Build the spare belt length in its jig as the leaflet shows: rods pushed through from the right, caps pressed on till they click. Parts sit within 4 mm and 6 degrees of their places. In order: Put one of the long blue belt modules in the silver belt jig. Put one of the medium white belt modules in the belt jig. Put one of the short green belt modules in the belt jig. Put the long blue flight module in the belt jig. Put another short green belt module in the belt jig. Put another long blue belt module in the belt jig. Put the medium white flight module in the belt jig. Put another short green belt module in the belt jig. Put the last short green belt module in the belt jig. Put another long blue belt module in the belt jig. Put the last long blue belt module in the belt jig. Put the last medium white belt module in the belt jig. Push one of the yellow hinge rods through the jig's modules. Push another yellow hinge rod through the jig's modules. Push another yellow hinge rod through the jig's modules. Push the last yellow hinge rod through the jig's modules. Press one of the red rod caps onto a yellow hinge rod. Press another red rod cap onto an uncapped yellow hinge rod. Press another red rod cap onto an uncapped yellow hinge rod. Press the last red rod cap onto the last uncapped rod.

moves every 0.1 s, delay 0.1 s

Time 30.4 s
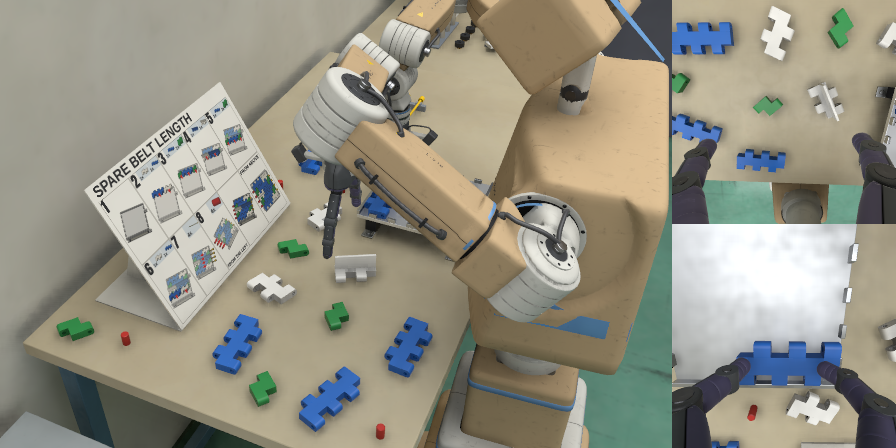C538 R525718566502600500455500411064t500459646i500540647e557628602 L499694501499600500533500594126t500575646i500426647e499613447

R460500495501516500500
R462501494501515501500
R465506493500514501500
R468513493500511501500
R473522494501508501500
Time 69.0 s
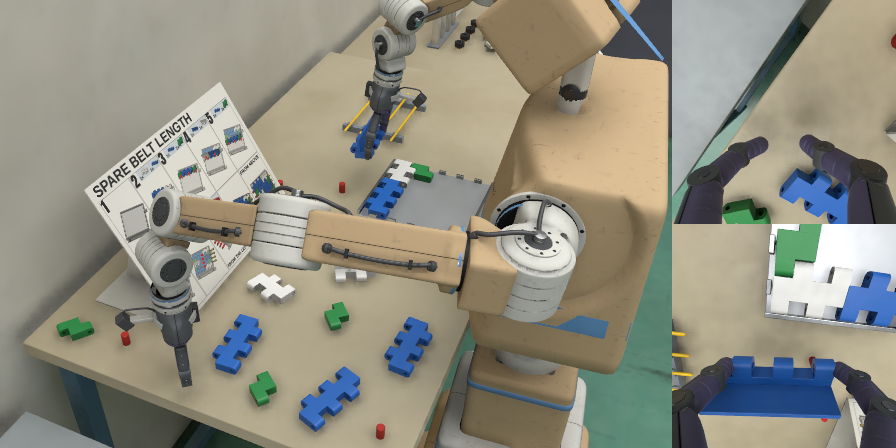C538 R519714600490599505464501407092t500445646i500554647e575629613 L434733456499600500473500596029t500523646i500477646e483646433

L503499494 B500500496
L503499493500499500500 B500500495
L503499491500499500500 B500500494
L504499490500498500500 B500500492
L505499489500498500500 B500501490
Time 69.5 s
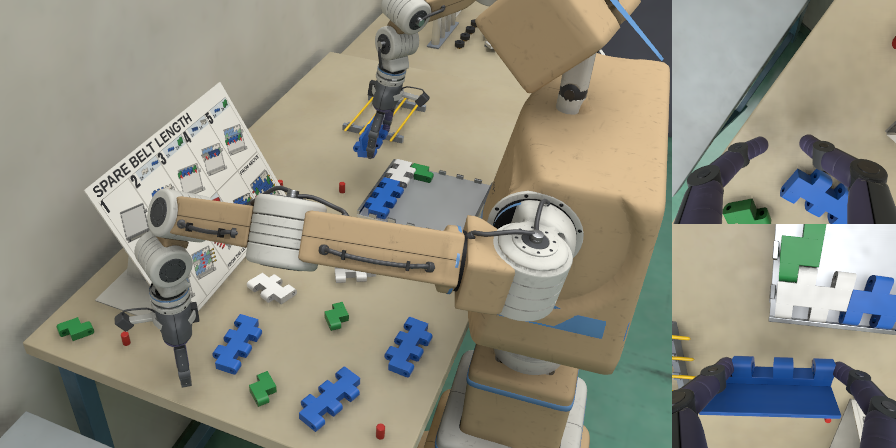C538 R521714601490599505463501407092t500445646i500554647e577629614 L434733456499600500473500596029t500523646i500477646e482645432

L505499487500498500500 B499501489
L504499485500497500500 B499500488
L505498484500497500500 B500500486
L505498484500497500500 B500501485
L505499482500496500500 B500501483
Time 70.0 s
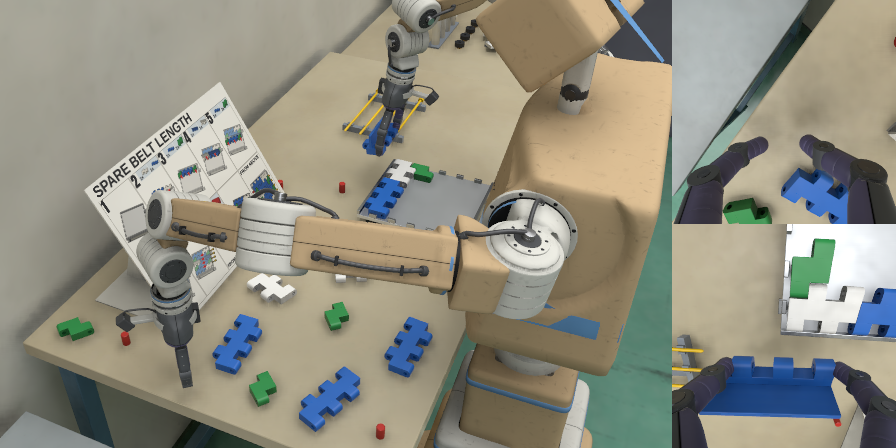C538 R527714603490599506459501409092t500445646i500554647e583629613 L434733456499600499473500596029t500523646i500477646e479643428

L505499480500496500500 B499501482
L505499479500496500500 B499501481
L506499479500496500500 B500501481
L506499478500496500500 B500500479
L505498477500496500500 B500500478
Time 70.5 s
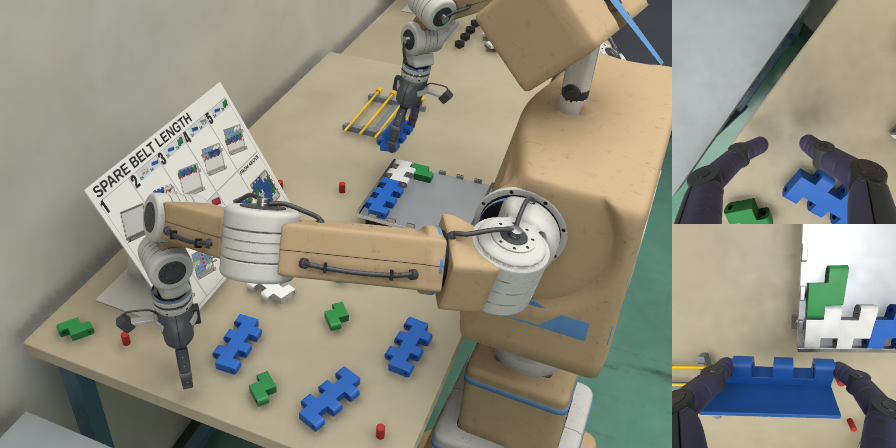C538 R535714606490599506453501412092t500445646i500554647e591629613 L434733455499600499473500596029t500523646i500477646e474642423

L506498476500495500500 B499501477
L506499475500495500500 B499501476
L506499474500495500500 B499501476
L506498474500495499500 B500501475
L506498475500495499500 B500501475
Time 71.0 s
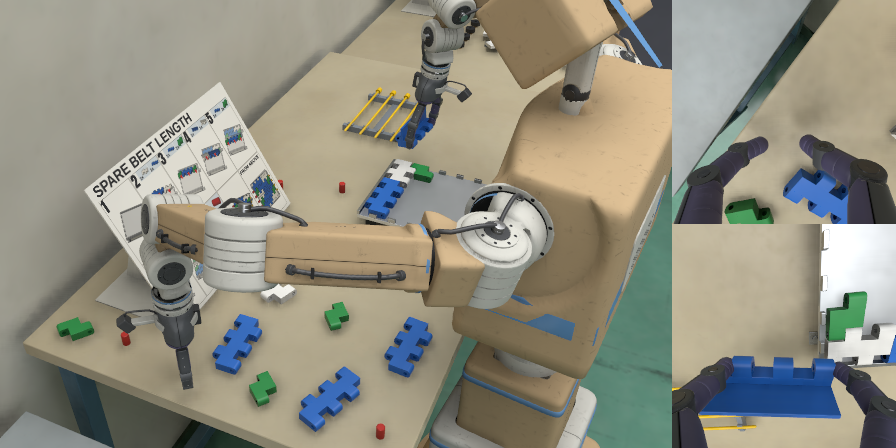C538 R546714609491599507446501416092t500445646i500554647e602629611 L434733455498600499472500596029t500523646i500477646e470641419

L506499474500495500500 B499501474
L507499473500495500500 B499501474
L507499472500495500500 B499501474
L506499473500495500500 B500501474
L505499474500495500500 B500501474
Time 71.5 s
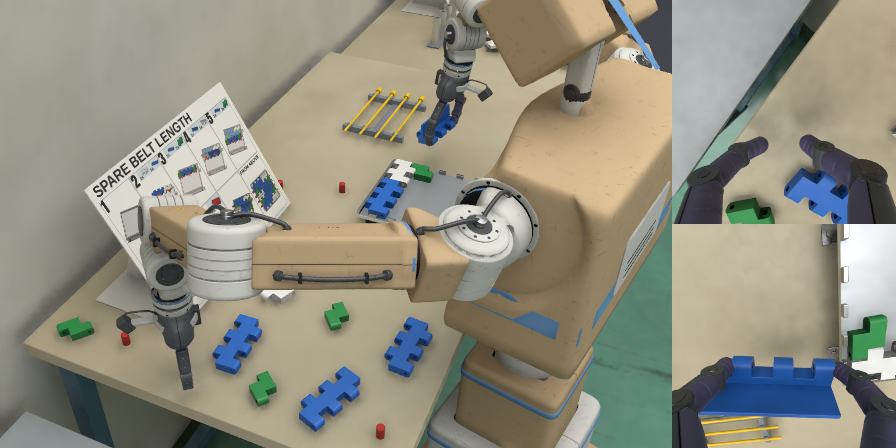C538 R558714611491599508438501422092t500445646i500554647e615629608 L434733455499600500473500596029t500523646i500477646e465641415

L506499474500494500500 B499501474
L506498474500494500500 B499501474
L507498474500495500500 B500501475
L506498474500495500500 B500501475
L506499476500495499500 B499501476
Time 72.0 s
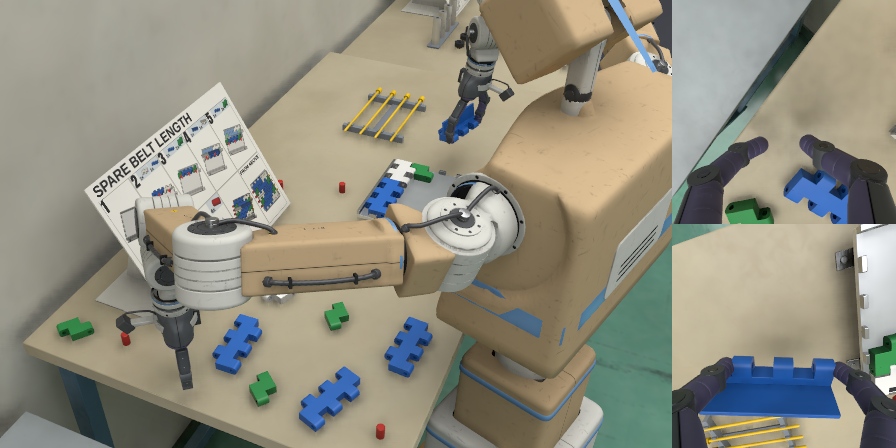C538 R570714612492599509431501428092t500445646i500554647e626629604 L434733455498600500472500596029t500523646i500477646e461641413

L505499476500495499500 B499501476
L505499476500496500500 B499501477
L506499477500496500500 B500501478
L506498479499496500500 B500501479
L505498480499496500500 B500501480
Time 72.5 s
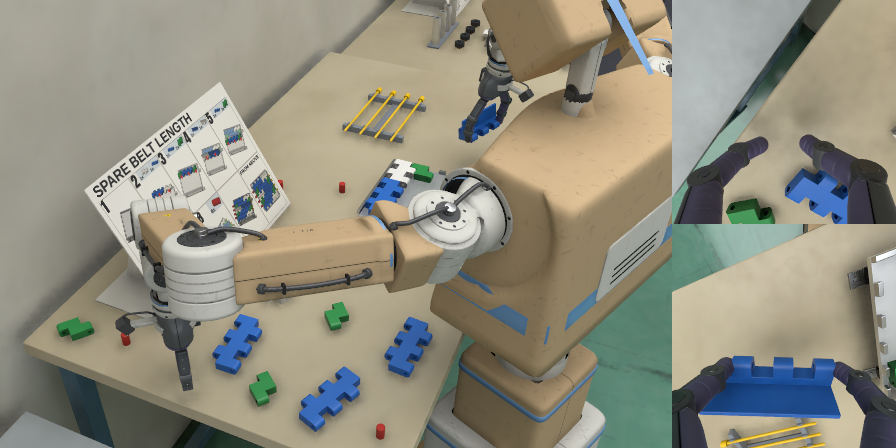C538 R581714612493599509425501434092t500445646i500554647e637629600 L434734454499600500472499596029t500523646i500477646e459643411

L504498480500496500500 B499500481
L505499481500496500500 B499500482
L505499482500496500500 B500501483
L504499484500497500500 B500501484
L503499486500497500500 B500501485
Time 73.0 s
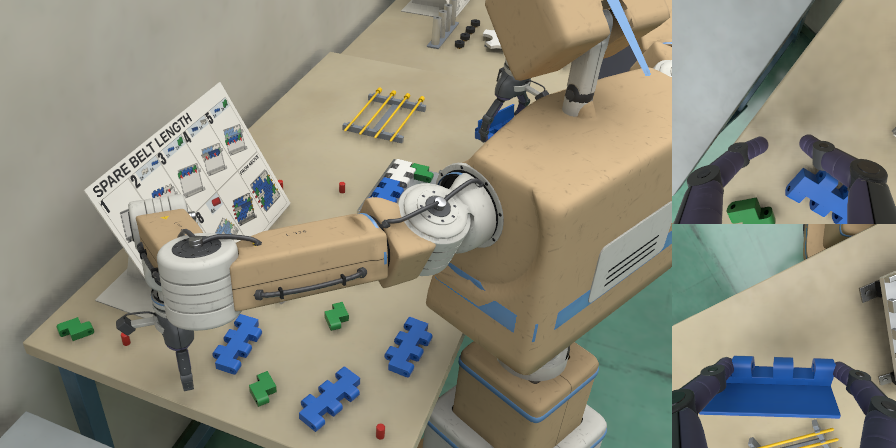C538 R590714612494599510421501439092t500445646i500554647e645629595 L434733454499600500472500596029t500523646i500477646e458645410

L503498487 B499500486
L503498488500498500500 B499500488
L504498489500498500500 B500500490
L503499491500498500500 B500501491
L502499493 B500501493
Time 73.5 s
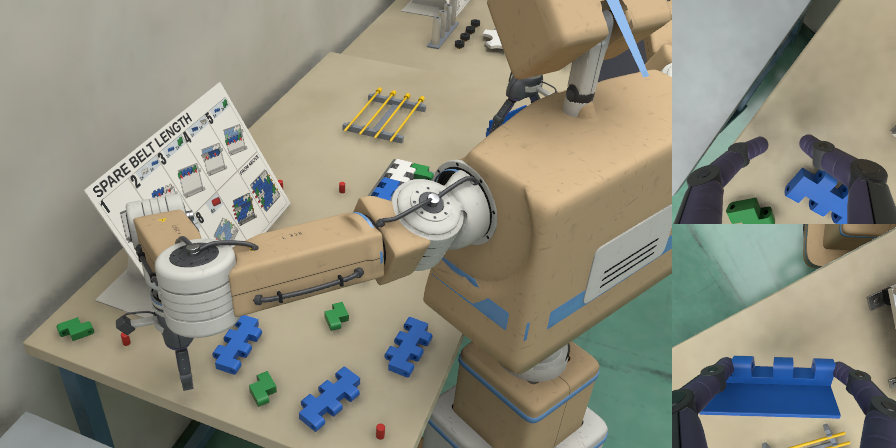C538 R596714611494599510418501442092t500445646i500554647e650629592 L434733455499600500472500596029t500523646i500477646e457647409

L502499494500499500500 B500500495
L502498495500499500500 B500500496
L502498497
hold
hold
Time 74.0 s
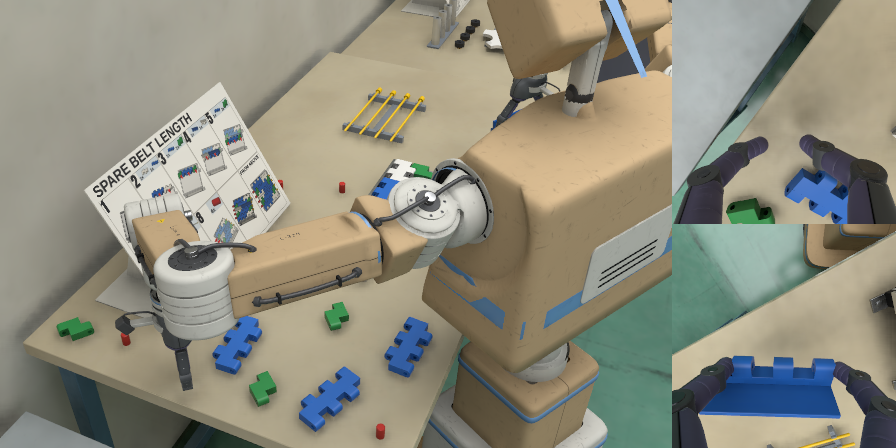C538 R598714611494599510417501444092t500445646i500554647e652629591 L434734454499600500473500596029t500523646i500477646e457648409

L500498499
L494497493501497500500
L486496486501494501500
L476494478502490501500
L470493472503488501500
L468493469503486501500
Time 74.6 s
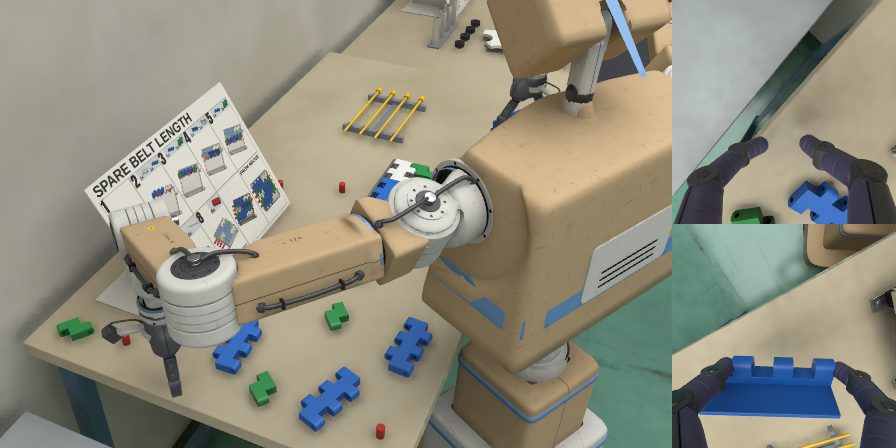C538 R598714611494599510417501444092t500445646i500554647e652629591 L428732449499600502465498594029t500523646i500477646e458649406

L469493469502486502500
L471493470502487502500
L472493471502486502500
L472493470502486502500
L472493472502487502500
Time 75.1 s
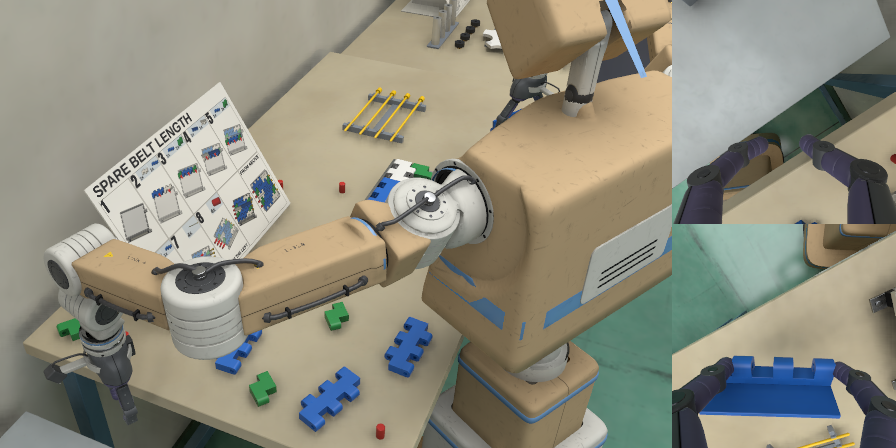C538 R598714611494599510417501444092t500445646i500554647e652629591 L412730434496600507443492582029t500523646i500477646e460650404

L476493478502490502500
L483494486501493502500
L491495493500496502500
hold
hold
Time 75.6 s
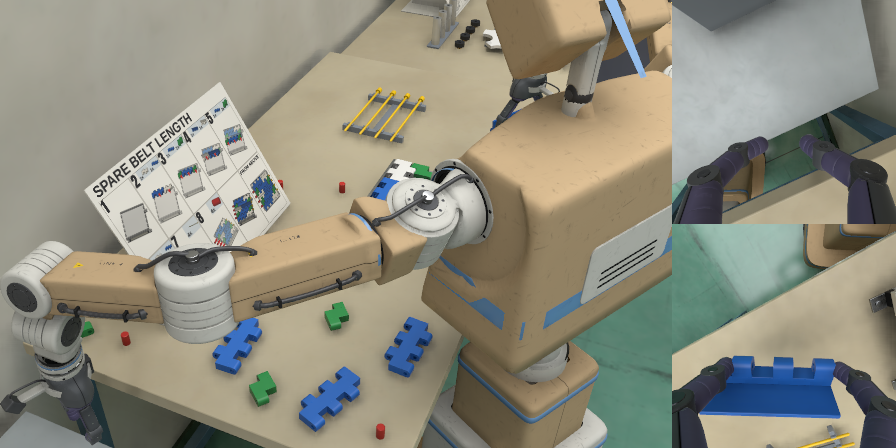C538 R598714611494599510417501444092t500445646i500554647e652629591 L401727424493599509431489572029t500523646i500477646e457648408

hold
hold
hold
L502498501
L502498502
L502498502
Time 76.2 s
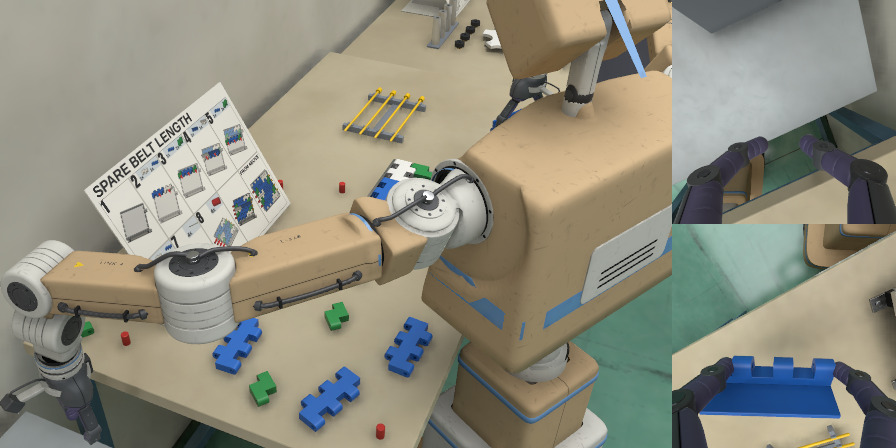C538 R598714611494599510417501444092t500445646i500554647e652629591 L401727424492599509431488571029t500523646i500477646e457648408

hold
hold
hold
B500500496
B499501483
B497502466
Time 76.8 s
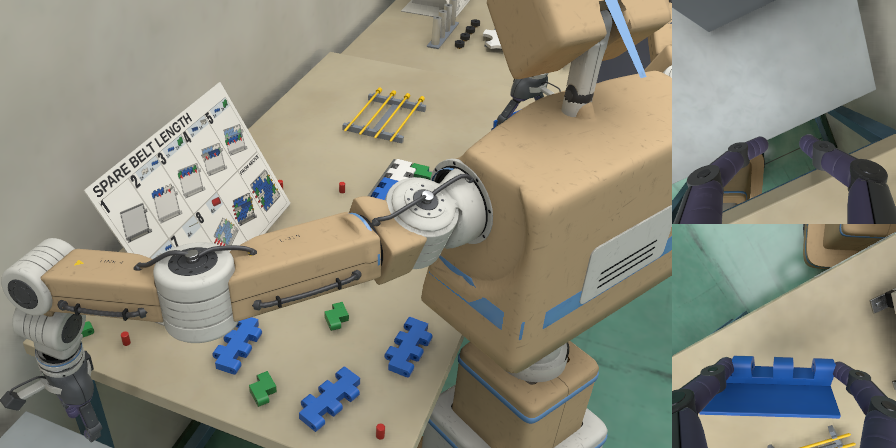C538 R599714611495599510417501444092t500445646i500554647e652629590 L400727426493599509432488572029t500523646i500477646e457648408

B496504450
B496504441
B496504440
B497503448
B498503463
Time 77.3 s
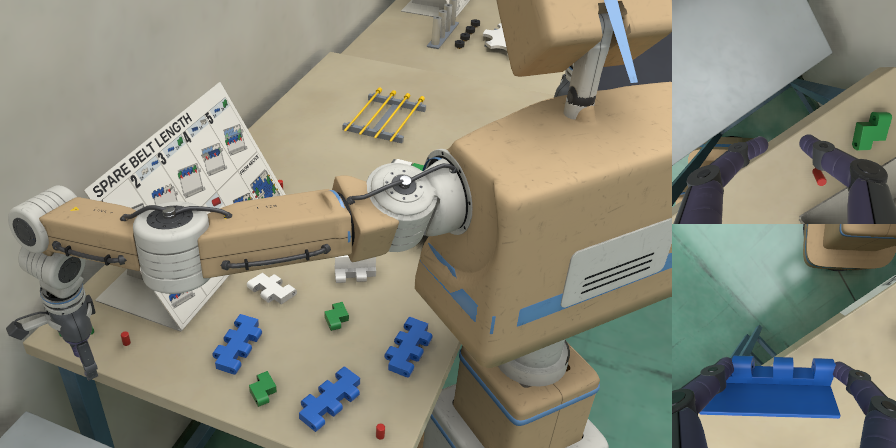C538 R623714603496599511408501461092t500445646i500554647e670629575 L394727458494599510446488583029t500523646i500477646e447648429

B499501481
L501499499500500500500
hold
hold
hold
L500499504
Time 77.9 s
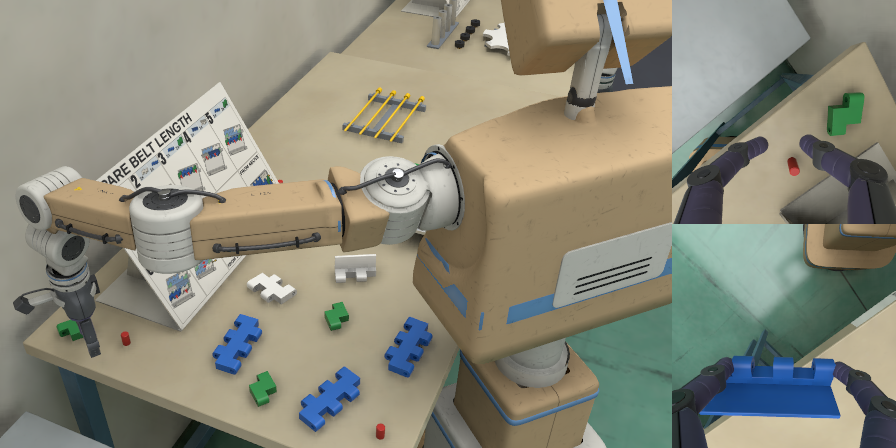C538 R629714600497599511406501465092t500445646i500554647e677629568 L393728467495599510450489586029t500523646i500477646e444648438

L498499509
L496499514
L496498516
L496498517
L495499517
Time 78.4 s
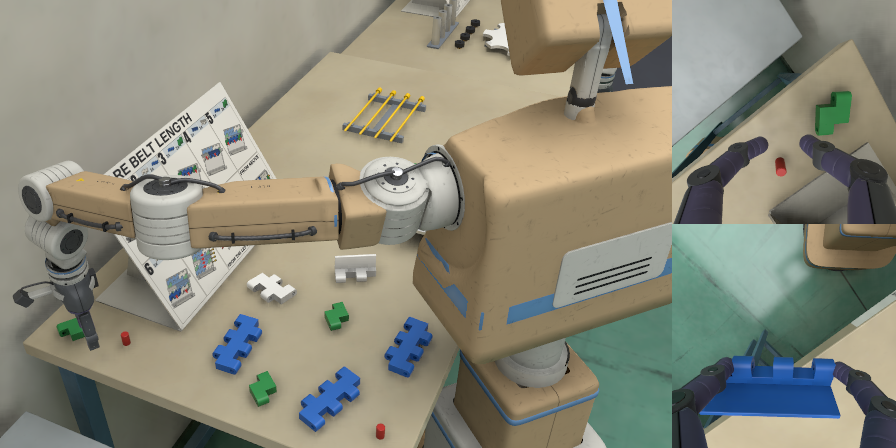C538 R629714600497599511406501465092t500445646i500554647e677629568 L391728472495599510450489586029t500523646i500477646e443647444

L495499518
L494500519
L495504516
L495508514
L497508509
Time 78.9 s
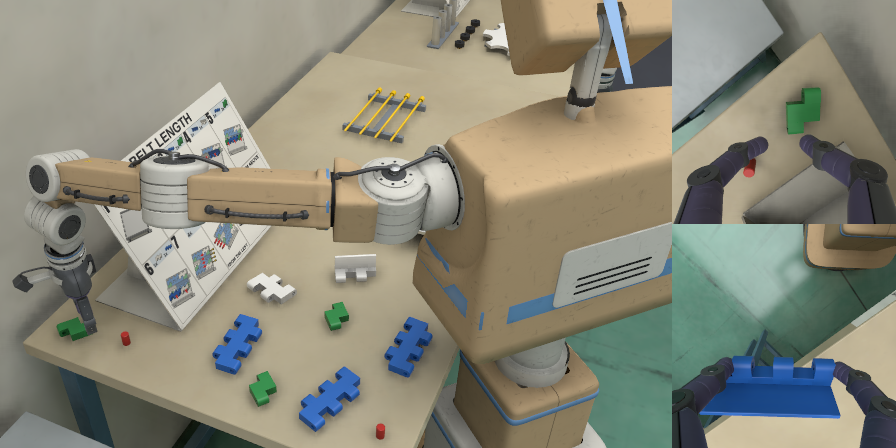C538 R629714600497599511406501465092t500445646i500554647e677629568 L388729482495599510450489586029t500523646i500477646e442648459

L498506506
L500503502
hold
L502498499
hold
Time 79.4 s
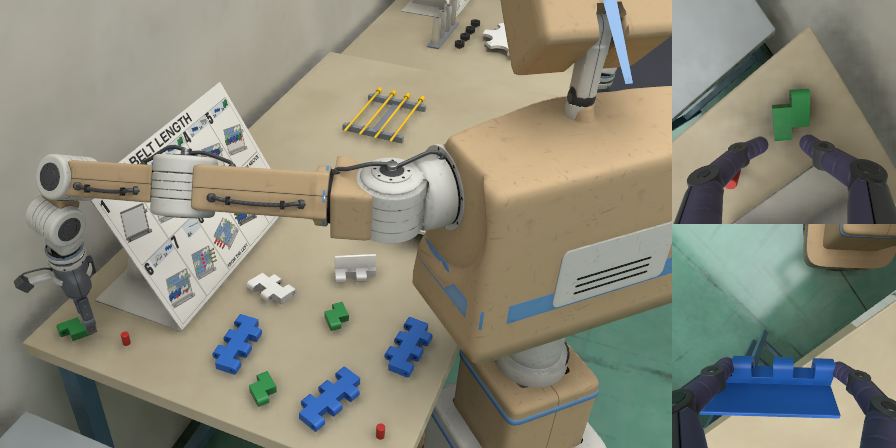C538 R629714600497599511406501465092t500445646i500554647e677629568 L386733485495599510450489586029t500523646i500477646e443652467

hold
hold
L502499499
L503501499
L503503500
L503504500
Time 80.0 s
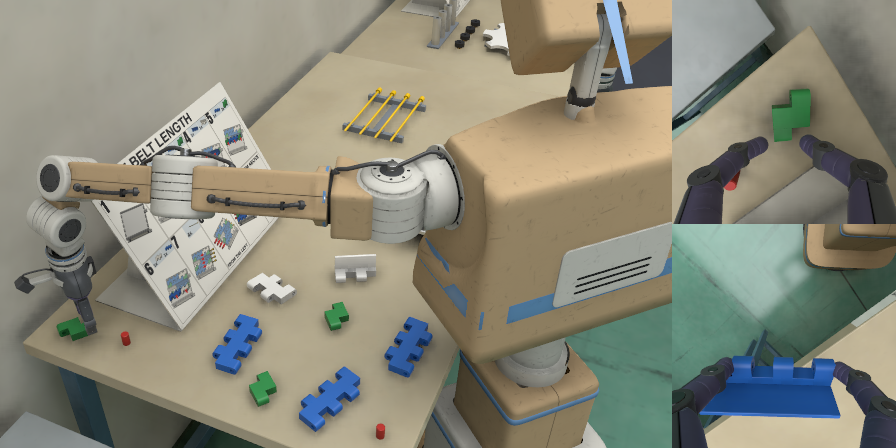C538 R629714600497599511406501465092t500445646i500554647e677629568 L386733485495599510450489586029t500523646i500477646e443652467

L503505500
L502505499
L502504499
L502503500
L503503500
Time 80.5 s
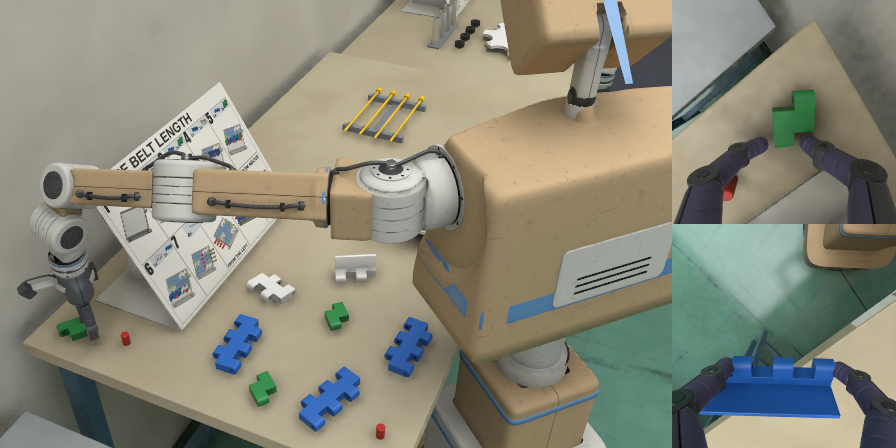C538 R629714600497599511406501465092t500445646i500554647e677629568 L386737485495599510450489586029t500523646i500477646e443654467

L503502499
hold
hold
Lt500498500i500501501
Lt500491500i500508500
Lt500492498i500511497
